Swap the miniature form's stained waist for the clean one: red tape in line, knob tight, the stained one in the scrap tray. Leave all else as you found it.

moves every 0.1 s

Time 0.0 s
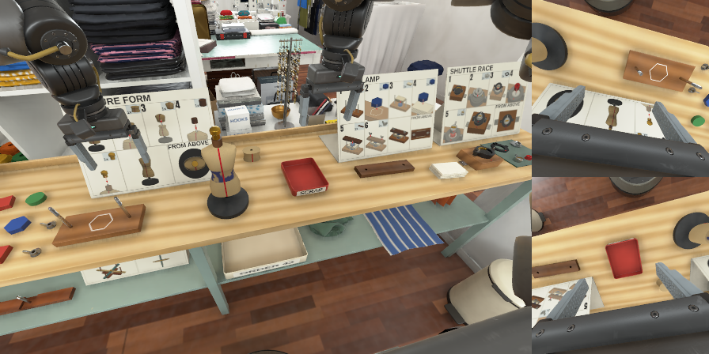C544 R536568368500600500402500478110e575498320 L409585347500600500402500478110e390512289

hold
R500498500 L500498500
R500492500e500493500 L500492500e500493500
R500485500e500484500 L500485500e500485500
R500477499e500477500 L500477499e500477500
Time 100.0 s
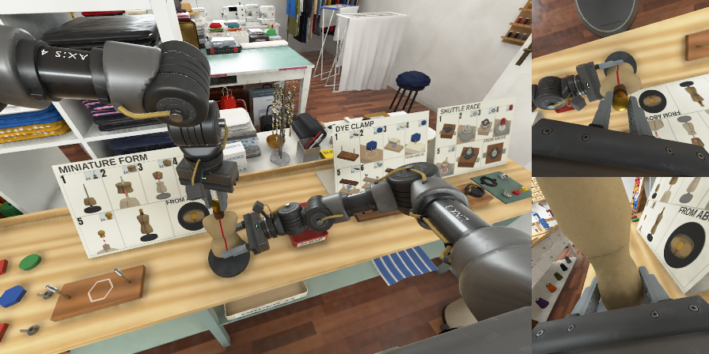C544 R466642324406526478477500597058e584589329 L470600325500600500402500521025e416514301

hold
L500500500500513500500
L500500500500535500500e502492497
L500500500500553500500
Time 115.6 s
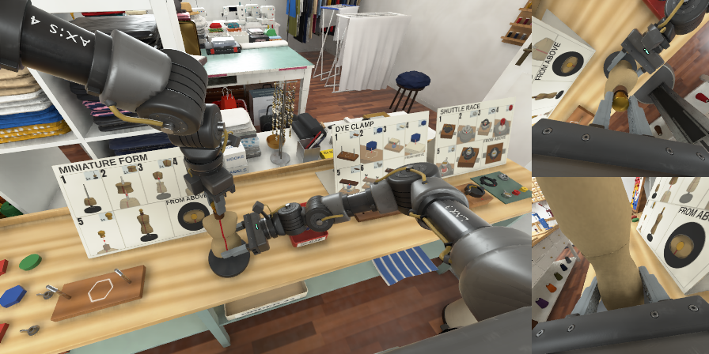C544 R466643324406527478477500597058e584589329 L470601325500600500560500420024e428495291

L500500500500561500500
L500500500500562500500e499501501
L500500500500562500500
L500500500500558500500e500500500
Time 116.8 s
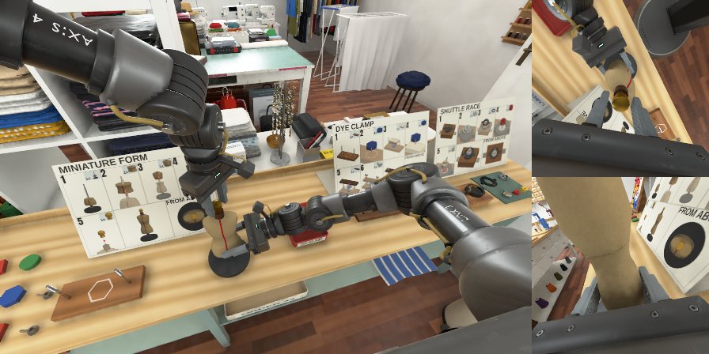C544 R466643324406526478477500597058e584589329 L470601325500600500449500414035e429494290

L500500499500496500500
L500500499500477500500
L500500499500455500500
L500500500500442500500
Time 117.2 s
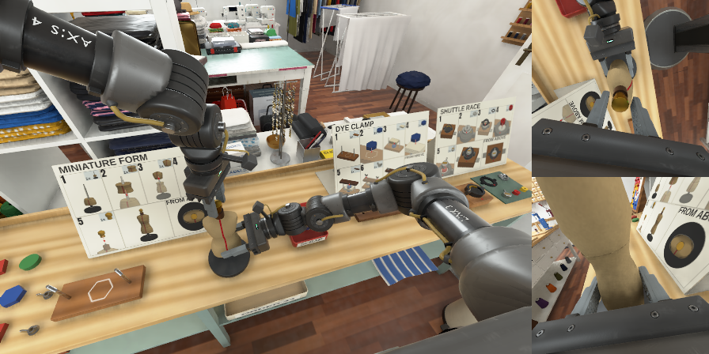C544 R466643324406526478477500597058e584589329 L470601325500600500486500401035e427496291

L500499500501438500500
L500499500501438500500
L500500499500438500500e493509506
L500501500500438500500
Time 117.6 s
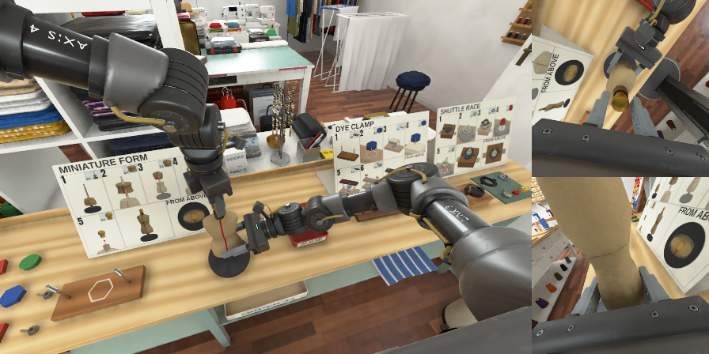C544 R466643324406526478477500597058e584589329 L470601325500600500564500423035e423500294

L500500500500438500500
L500500499500438500500
L500500499500439500500e494509505
L500500499500438500500
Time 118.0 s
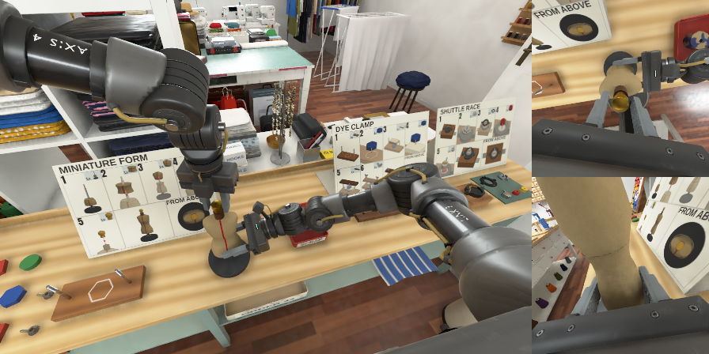C544 R466643324406526478477500597058e584589329 L470601325500600500600500496035e420504296

L500499500500438500500
L500500499500438500500
L500500500500439500500e496510504
L500500499500438500500
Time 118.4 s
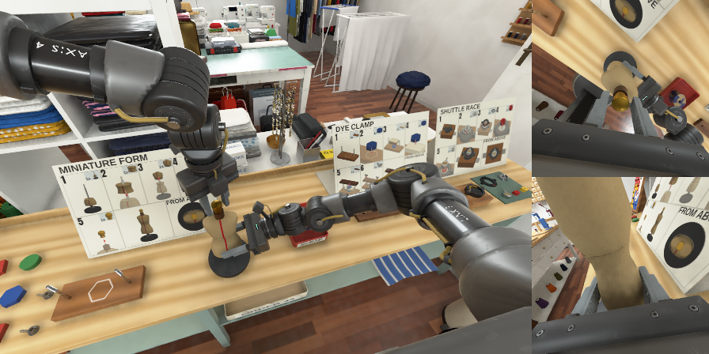C544 R466643324406526478477500597058e584589329 L470601325500600500570500572035e418508298

L500500500500439500500
L500500500500438500500e497509505
L500500500499438500500
L500499499500438500500e499502501
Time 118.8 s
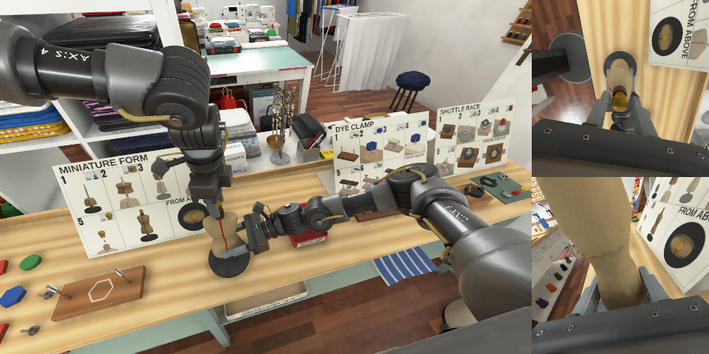C544 R466643324406526478477500597058e584589329 L470601325500600500493500600035e416512300

L500500499500438500500e500500499
L500500499500438500500
L500500499500438500500e501498499
L500500500500438500500e502498500
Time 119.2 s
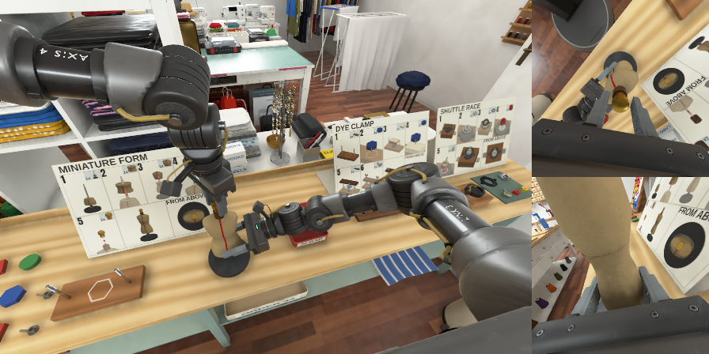C544 R466642324406526478477500597058e585589329 L470601325500600500421500562035e416512300

L500499500500442500500
L500500499500462500500
L499500500500483500500
hold
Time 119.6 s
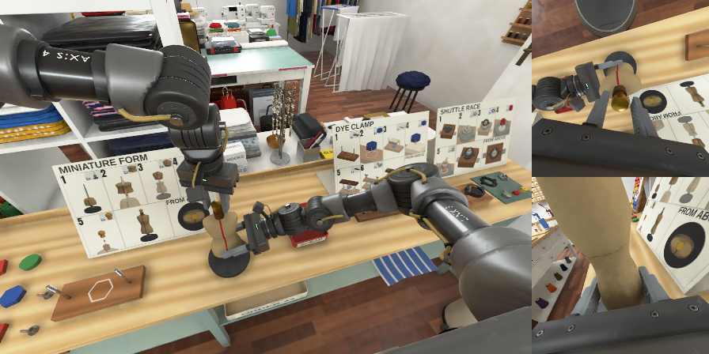C544 R466643324406526478477500597058e584589329 L469601325500600500402500521035e416513300

L500500499500500500465
L501500499
hold
hold
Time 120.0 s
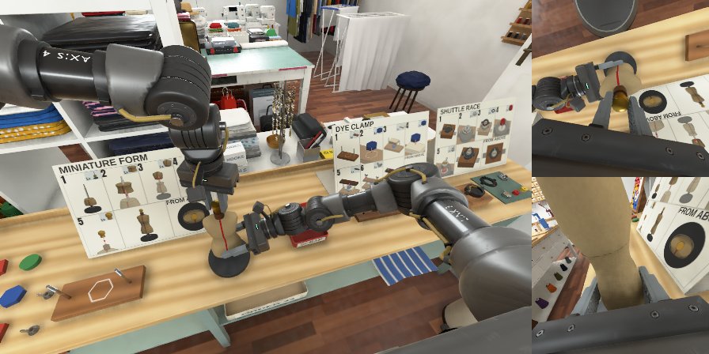C544 R466643324406526478477500597058e584589329 L470601325500600500402500521025e416513300

hold
hold
L500500500500504500500
L500500500500523500500e501494497
L500500500500545500500
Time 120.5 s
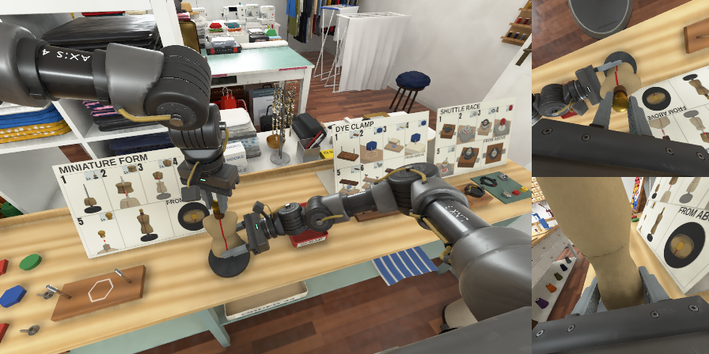C544 R466643324406526478477500597058e584589329 L470601325500600500408500539024e416513300

L500500500500558500500
L500499500500562500500e504489495
L500500500500562500500
L500500500500562500500
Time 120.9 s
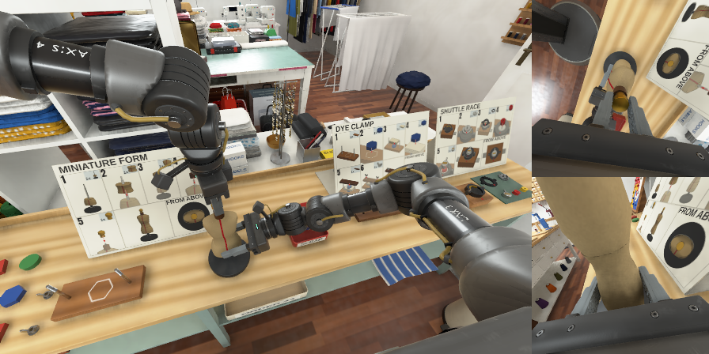C544 R466643324406526478477500597058e584589329 L469601325500600500467500594024e418509298

L500500500500562500500e506488495
L500500500500562500500
L500500499500563500500
L500500500500562500500e508489494
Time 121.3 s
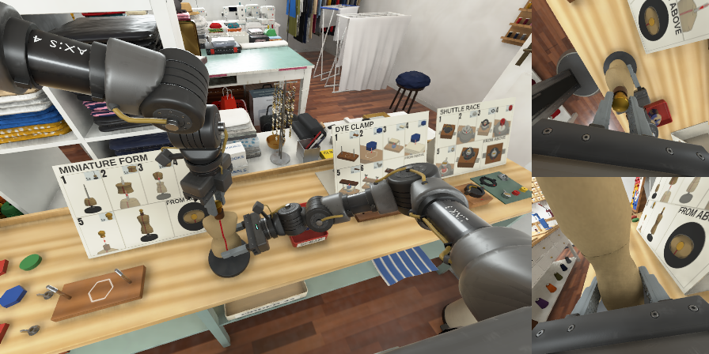C544 R466643324406526478477500597058e584589329 L469601325500600500548500587024e420505296

L500500500500562500500
L500500500500561501500
L500500500500562501500
L500500500500562501500e510489494
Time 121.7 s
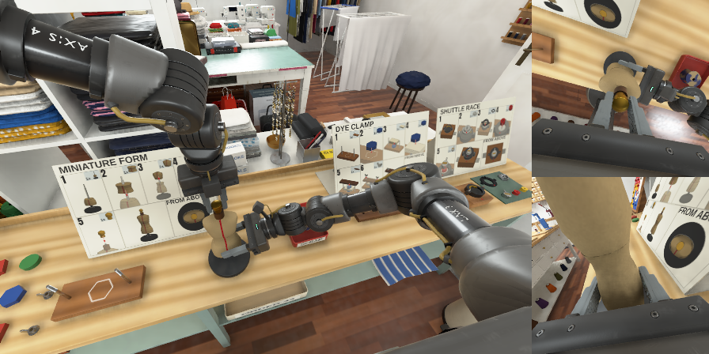C544 R466643324406526478477500597058e584589329 L470601325500600500597500523024e422501294

L500500500500562500500
L500500500500562500500
L500500500500562500500e511489493
L500500499500558500500
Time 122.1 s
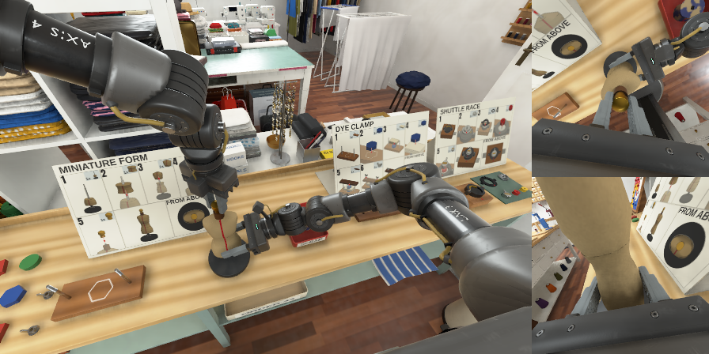C544 R466643324406526478477500597058e584589329 L470601325500600500582500443024e426497292

L500500499500539500500
hold
hold
hold
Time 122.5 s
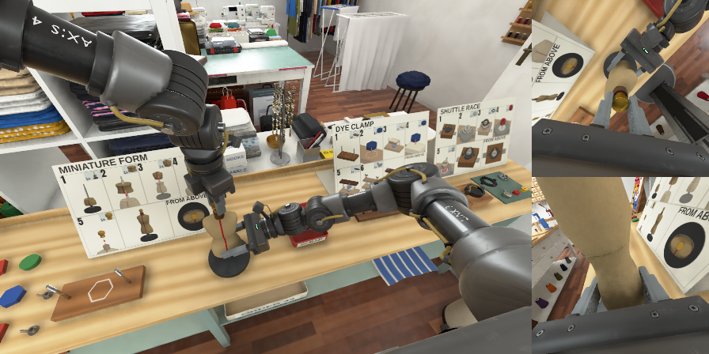C544 R466643324406526478477500597058e584589329 L470601325500600500566500425024e428495291

L499500500500512500500
L499500499500524500500
L499500499500530500500e500501500
L499500499500530500500
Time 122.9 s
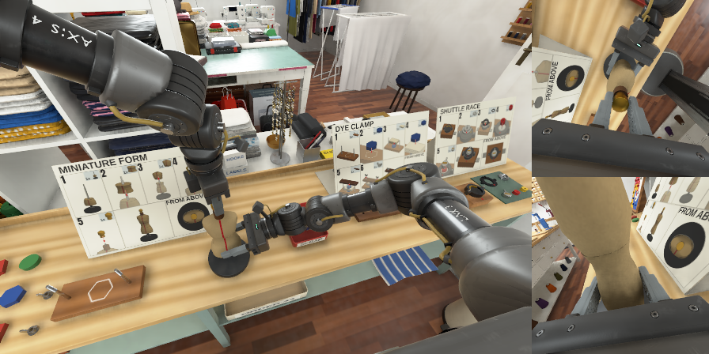C544 R466642324406526478477500597058e584589329 L469601325500600500541500409024e428494290

L500501499500531500500
L500501500500531500500
L500501500500531500500e501500501
L500501500500531500500e496503503
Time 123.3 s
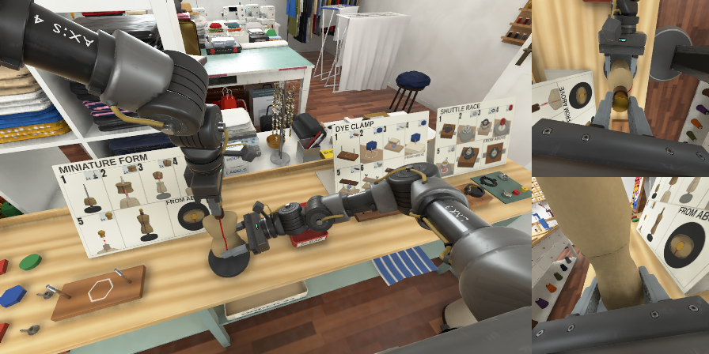C544 R466643324406526478477500597058e584589329 L470601325500600500501500400024e429494290

L500500500500531500500
L500500500500530500500
L500500500501523500500
L500500500500516500500
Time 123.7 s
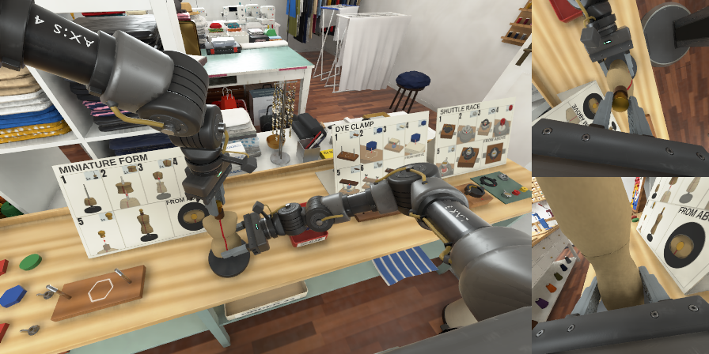C544 R466643324406526478477500597058e584589329 L470601325500600500466500406024e429494290

L500500500500512500500e499501500
R500500500500500500500 L500500500500496500500e499500500
hold
hold
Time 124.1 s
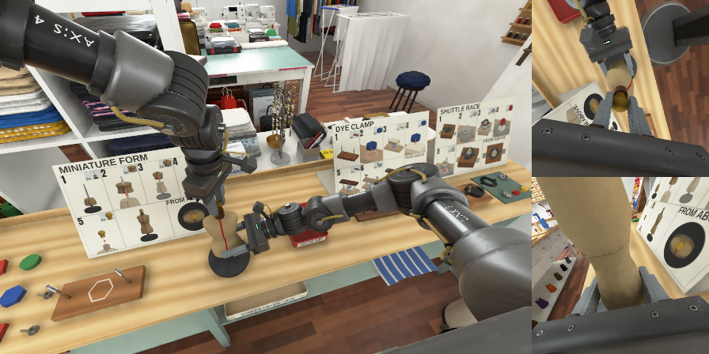C544 R466643324406526478477500597058e584589329 L470601325500600500467500406024e429494290

hold
hold
R500500500500500500528 L500500500500499500531
hold
hold
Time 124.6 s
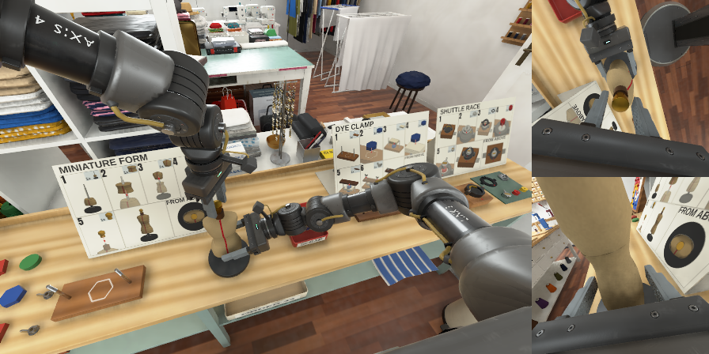C544 R466643324406526478477500597084e584589329 L470601325500600500468500405046e429494290

hold
hold
hold
R505499501 L500494499
R517497504 L500483499
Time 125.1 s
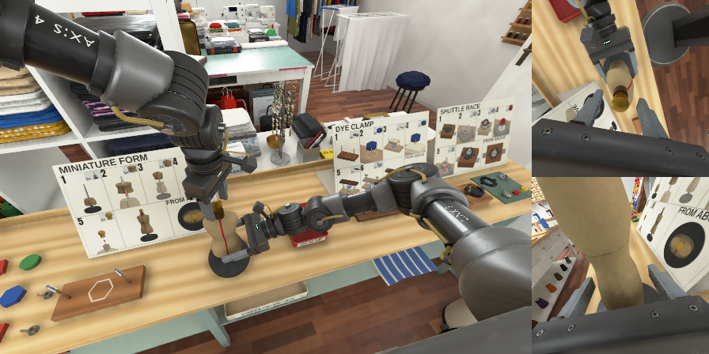C544 R466643324406526478477500597086e585589329 L470600325500600500468500405055e429494290

R531493507 L496473495501500500500
R545488510 L488466486
R550482512500500500514 L477470476500500500525
R550475513 L466480468
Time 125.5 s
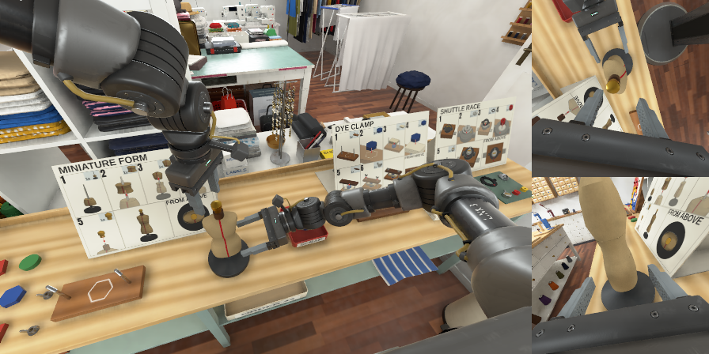C544 R481639328406527478477500597086e598583326 L465589320500600501468501405055e423486282

R542472512 L460490463
R531475509 L459494462e454492476
R520481506 L463495464e457496477
R510490502 L470495471e466497480
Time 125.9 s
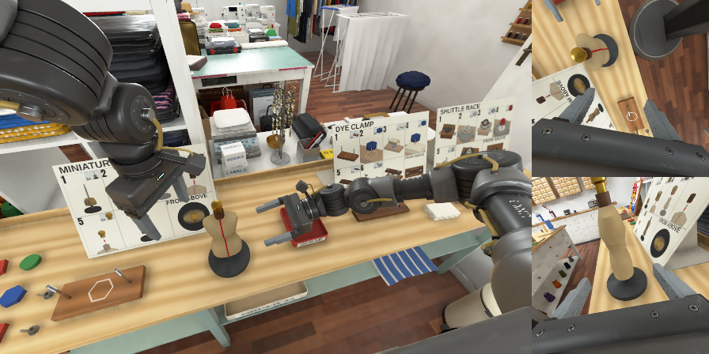C544 R495629332406527478477500597100e610575322 L450586306500600501468501405080e406482273

L479496480
R500500500 L490498491
hold
hold
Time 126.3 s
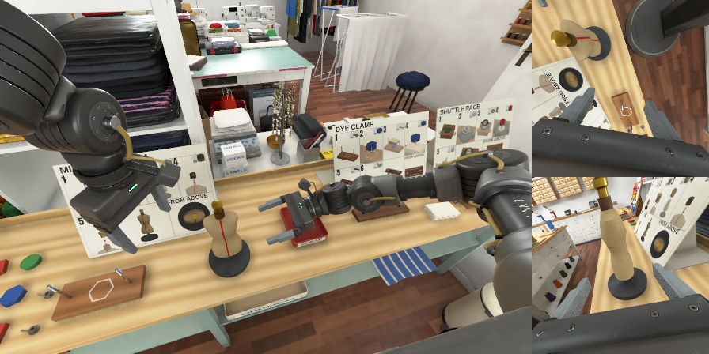C544 R496628332406527478477500597100e611574322 L445585301500600500468500405080e400481269

L501500500
hold
hold
hold
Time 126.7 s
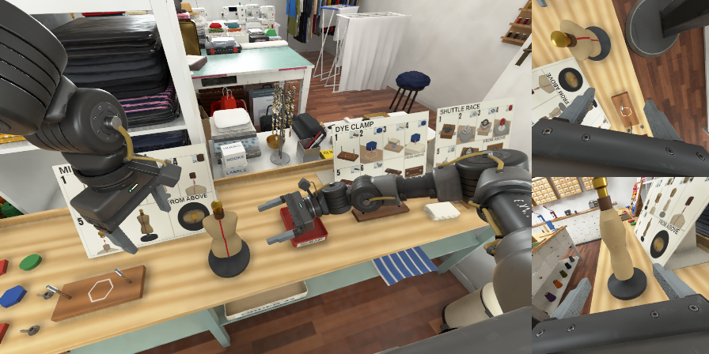C544 R496629332406527478477500597100e611574322 L445585301500600500468500405080e400481269

hold
hold
hold
hold
